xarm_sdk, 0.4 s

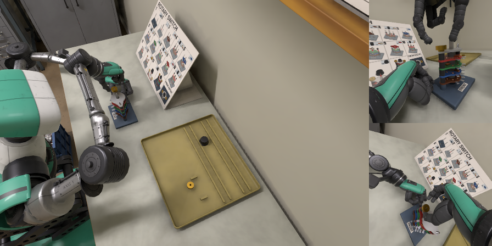R 482 118 145, 0 0 -100, 85 53 0, 36, tips 15 21 124, 24 72 125, 6 73 125, -10 40 66, -21 39 59. L 516 125 21, 7 -74 -67, -78 38 -50, 0, tips 21 -44 80, 17 -51 125, 6 -43 74, -10 -40 67, -22 -39 60. Base. Camera 432 -577 806, 27 51 -82, 89 -45 2
right.set_servo_cartesian([482.3, 117.9, 145.4, 179.8, 0.1, 121.8])
right.set_gripper_position(321)
right.move_thumb(15.2, 21.2, 124.3)
right.move_index(23.8, 72.3, 125.1)
right.move_middle(6.2, 72.6, 125.3)
right.move_ring(-9.6, 40.4, 65.8)
right.move_little(-21.0, 38.9, 59.4)
left.set_servo_cartesian([515.8, 125.5, 20.8, -142.8, -33.4, -138.7])
left.set_gripper_position(0)
left.move_thumb(21.1, -44.1, 80.2)
left.move_index(16.7, -50.8, 125.3)
left.move_middle(6.0, -43.4, 74.2)
left.move_ring(-9.8, -40.3, 66.5)
left.move_little(-22.4, -39.0, 60.0)
base.move(0.0, 0.0, 0.0)

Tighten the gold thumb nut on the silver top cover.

right.set_servo_cartesian([483.0, 116.8, 140.4, 179.9, 0.0, 121.7])
right.set_gripper_position(274)
right.move_thumb(14.3, 21.8, 124.3)
right.move_index(23.8, 72.7, 125.0)
right.move_middle(6.2, 70.3, 125.2)
right.move_ring(-10.6, 40.4, 65.8)
right.move_little(-21.0, 38.9, 60.4)
left.set_servo_cartesian([515.5, 123.4, 11.3, -143.8, -33.7, -138.4])
left.move_thumb(21.1, -43.8, 81.0)
left.move_index(16.5, -50.7, 124.6)
left.move_ring(-9.5, -40.2, 66.3)
left.move_little(-22.4, -39.0, 59.9)
base.move(0.1, 0.0, 0.0)
